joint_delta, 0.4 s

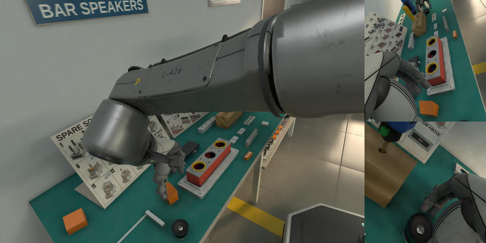R joints 62 77 -108 119 9 -49 112, 566 -356 34, 2 0 -100, 99 -16 2, 61, tips 12 12 134, 25 89 135, 7 90 135, -11 43 71. L joints 84 89 -96 88 144 -63 -81, 566 485 218, 0 0 -100, -21 98 0, 66, tips 12 -10 134, 26 -92 135, 7 -92 135, -11 -44 71. Torso joints 702. Base. Camera 347 744 565, 48 -73 -49, -86 -49 -11

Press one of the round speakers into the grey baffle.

R500500500500500500500480t502512500i500489500m500489500r500500500 L500500500500500500500501t500500500i500500500m500500500r500500500 B500500500
